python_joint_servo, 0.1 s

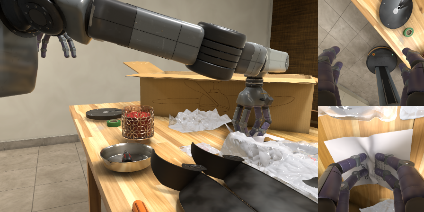R joints 39 68 -35 63 -108 87 35, 606 -614 18, 0 0 -100, -67 75 0, 19, tips 22 -19 176, 22 19 176, -22 18 175, -22 -18 175. L joints 145 56 -126 122 120 -87 145, 530 219 310, 0 0 -100, 0 -100 0, 151, tips 22 88 176, 22 -88 176, -22 -88 176, -22 88 176. Torso joints 541. Camera -379 -660 296, 91 38 -18, 39 -92 0
right.servo_j([0.681, 1.181, -0.608, 1.092, -1.886, 1.525, 0.606])
right.gripper.move(0.019)
right.move_thumb(0.022, -0.019, 0.176)
right.move_index(0.022, 0.019, 0.176)
right.move_middle(-0.022, 0.018, 0.175)
right.move_ring(-0.022, -0.018, 0.175)
left.servo_j([2.535, 0.984, -2.191, 2.121, 2.102, -1.525, 2.534])
left.gripper.move(0.151)
left.move_thumb(0.022, 0.088, 0.176)
left.move_index(0.022, -0.088, 0.176)
left.move_middle(-0.022, -0.088, 0.176)
left.move_ring(-0.022, 0.088, 0.176)
torso.move(0.541)

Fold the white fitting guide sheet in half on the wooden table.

right.servo_j([0.680, 1.179, -0.609, 1.089, -1.886, 1.523, 0.604])
right.gripper.move(0.020)
right.move_thumb(0.022, -0.019, 0.175)
right.move_index(0.022, 0.019, 0.175)
right.move_middle(-0.022, 0.019, 0.176)
left.servo_j([2.535, 0.983, -2.191, 2.121, 2.103, -1.525, 2.534])
